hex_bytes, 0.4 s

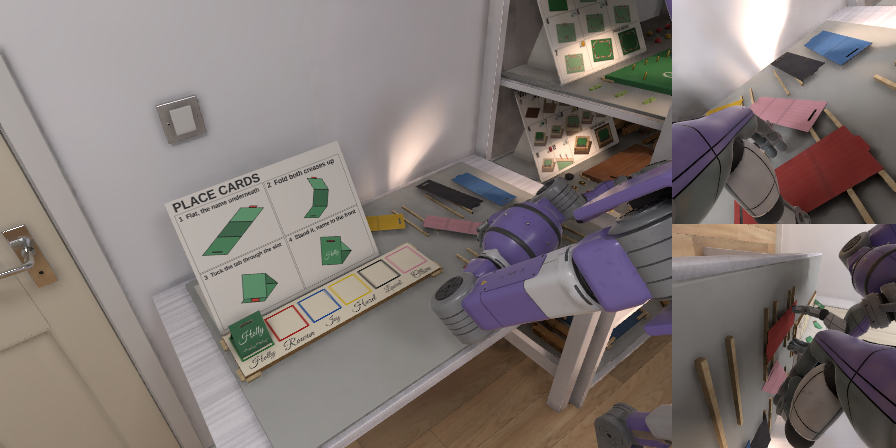R 478 660 902, -52 50 69, -78 4 -62, 0, tips 22 44 81, 17 47 124, 6 44 74, -10 40 66. L 333 688 811, -1 100 1, 54 2 -84, 74, tips 15 -3 124, 21 -91 126, 4 -91 125, -12 -92 122. Base. Camera 1531, -5 58 81, 100 9 0

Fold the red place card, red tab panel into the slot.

800800800800800800FFF8008008008008008008008008008008008008337EA6B37A37E39F93057FF81B8008017E78007FF7E78007FF7E7800800800800
